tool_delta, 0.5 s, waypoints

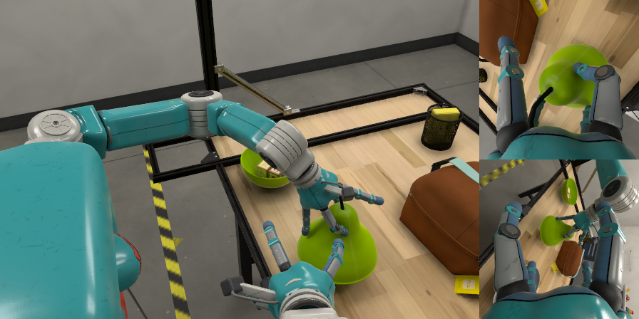R 55 506 368, 0 53 85, 88 -41 25, 126, tips 0 -73 123, 72 0 123, 0 72 123, -72 0 123. L 171 620 573, 56 83 -3, -6 0 -100, 59, tips 0 36 123, 81 0 120, 0 -36 123, -81 0 120. Camera 780, -3 63 78, 100 5 0

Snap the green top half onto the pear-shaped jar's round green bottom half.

R500500500 L513473461500500500485t500475491i505500497m500537483r495500497
